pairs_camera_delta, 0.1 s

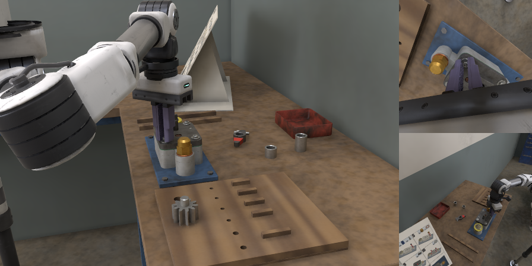R -69 3 842, 3 93 36, -86 -16 48, 10. Base. Camera 383, -3 -93 -36

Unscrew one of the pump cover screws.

position x=+1 y=-2 z=+0 rotation rx=+0.0 ry=+0.2 rz=+0.0 grip=+15 | base forward=+0 left=+0 turn_left=+0.0
